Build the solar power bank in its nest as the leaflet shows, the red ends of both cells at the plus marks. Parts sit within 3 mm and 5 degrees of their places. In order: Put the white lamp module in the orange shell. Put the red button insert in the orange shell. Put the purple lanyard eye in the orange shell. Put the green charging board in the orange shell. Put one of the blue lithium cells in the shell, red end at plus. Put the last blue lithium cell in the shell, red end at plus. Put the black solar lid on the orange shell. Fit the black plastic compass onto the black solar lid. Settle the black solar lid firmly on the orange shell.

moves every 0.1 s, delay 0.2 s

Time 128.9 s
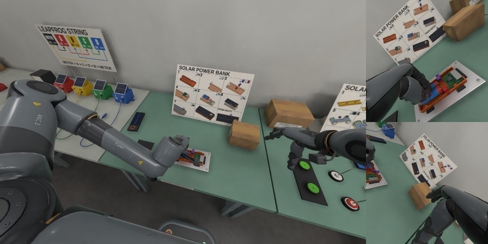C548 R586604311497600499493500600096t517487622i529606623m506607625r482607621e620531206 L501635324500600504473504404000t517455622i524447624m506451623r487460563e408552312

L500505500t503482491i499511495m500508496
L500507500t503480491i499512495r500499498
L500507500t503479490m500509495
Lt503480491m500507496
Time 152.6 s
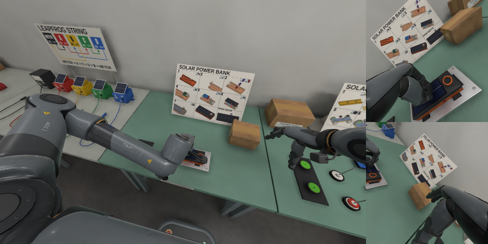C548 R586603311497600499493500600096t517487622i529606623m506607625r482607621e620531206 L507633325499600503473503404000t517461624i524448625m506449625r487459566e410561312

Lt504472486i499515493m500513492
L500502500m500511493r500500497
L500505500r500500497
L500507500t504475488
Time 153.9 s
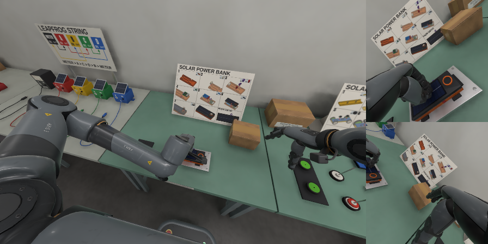C547 R586603311497600500493500600096t517487622i529606623m506607625r482607621e620531206 L508634326500600505473505404000t516457622i524450624m506452623r486458557e410563312

hold
L500508499
hold
hold
L500509499
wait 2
L500510499
L500512499
L500513499
L500514499
hold
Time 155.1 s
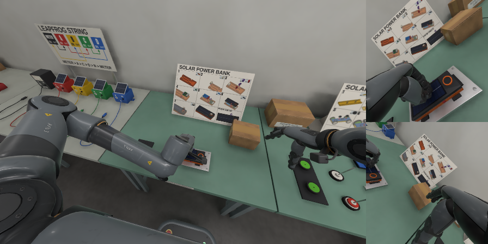C547 R586603311497600500493500600096t517487622i529606623m506607625r482607621e620531206 L508634326500600505473505404000t516457622i524450624m506452623r486457557e410563312

L500515499
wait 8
L499513499
L499511499
L499506499
L499501499
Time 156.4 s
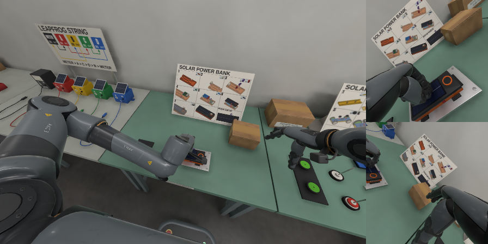C547 R586603311497600500493500600096t517487622i529606623m506607625r482607621e620531207 L508634326500600505473505404000t515457622i524450624m506452623r486457557e410563312

L500496499
L499492499
L496491501500503500500
L491494503500506500500t505476488m500510494
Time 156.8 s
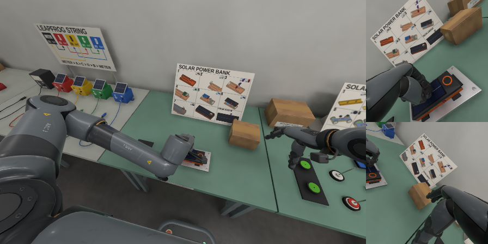C548 R586603311497600499493500600096t517487622i529606623m506607625r482607621e620531205 L507633325499600504473504404000t516456622i524450624m506452623r486457557e409562311

L486497505500510500500t504483492i499509495m500505496r500501502
L481499506500513500500t502495498i500502498m500498499r500502506
L475500508500515500500t501510501i501489501m500489501r500501506
L472500509500517500500t500506502i500496501m500493502r500501506e470476474
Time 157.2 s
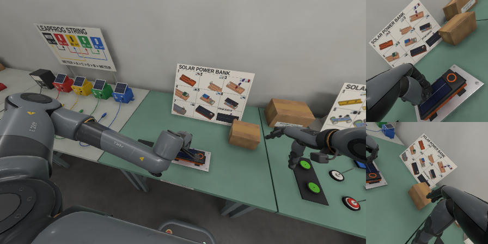C548 R586603311497600499493500600096t517487622i529606623m506607625r482607621e620531206 L503631326500600504462504408000t516456622i524448624m506452623r487458558e404558308

L471500508500517500500t500511502i501492501m500490502r500501505
L470500508499517500500t500505501i500498500m500496501
L469500508499518500500t500508500i501493499m500492500r500500502
L470500508500518500500t500501500i500499500m500499500
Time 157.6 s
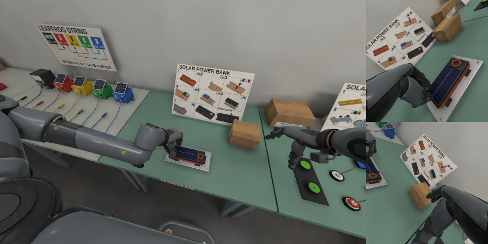C548 R586603311497600499493500600096t517487622i529606623m506607625r482607621e620531206 L492631329500600505443504418005t517464624i524442625m506443624r487460565e392549298

L470500508500517500500t500505500i501494500m500495500
L470500508499517500500t500502500i500498500m500498500
L470500507499518500500t500508500i501493500m500492500
L471501506500517500500t500509500i501492500m500491500e500479490
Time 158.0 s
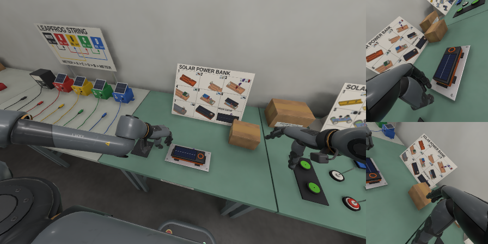C548 R586603311497600499493500600096t517487622i529606623m506607625r482607621e620531206 L477631332501600504421503438017t517470624i525436625m506436625r487460567e384540287

L473501506500515500500m500493500
L476500505500513501500
L477500503500513501500
L475501502500515501500e497499495
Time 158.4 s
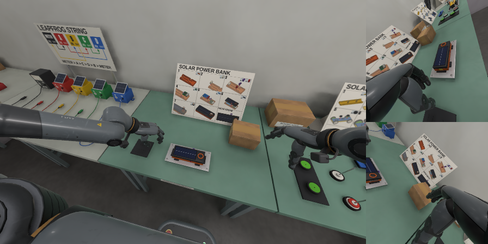C548 R586603311497600499493500600096t517487622i529606623m506607625r482607621e620531206 L464630334503600503409504459035t517479624i526428625m506427625r487460567e384531281

L472501503499517501500
L470502502499518501500
L471502503499519500500
L470504502499519500500
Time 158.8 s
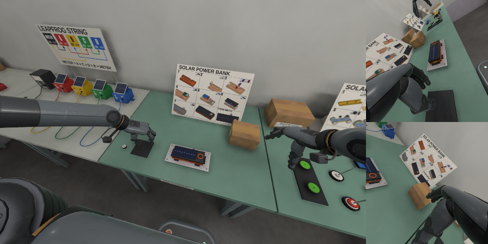C548 R586604311497600500493500600096t517487622i529606623m506607625r482607621e620531206 L452631335503600503402503480036t517479624i526427625m506427625r487460567e383531279

L470506502499519501500
L469507501499518501500
L469507501499518500500
L471507501499518500500
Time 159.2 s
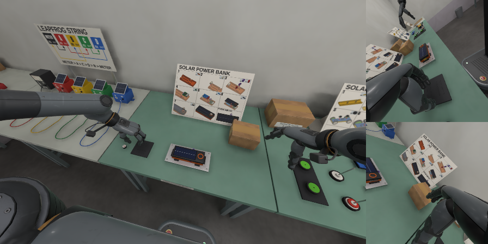C548 R586604311497600499493500600096t517487622i529606623m506607625r482607621e620531206 L440633335503600503400503504036t517479624i526427625m506427625r487460567e383532280

L475507501500517501500
L479507501500516501500
L484506501500514501500
L489507501499511501500e506503511
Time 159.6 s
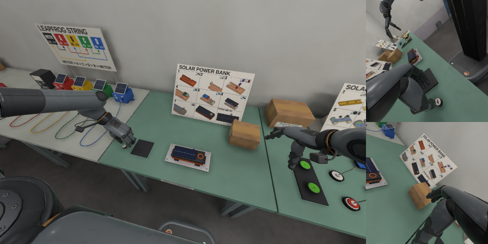C548 R586604311497600499493500600096t517487622i529606623m506607625r482607621e620531206 L426636336504600501405503532036t517479624i526427625m506427625r487460567e384534284

L494507501500508500500
L497504501500504500500
L499503500
hold
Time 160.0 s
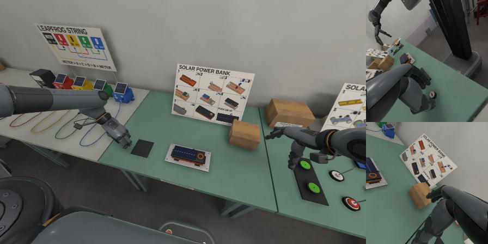C548 R586604311497600499493500600096t517487622i529606623m506607625r482607621e620531206 L421639336504600500411504546036t517479624i526427625m506427625r487460567e386536288

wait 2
L500501500
L500502499
L501504499
L501505499
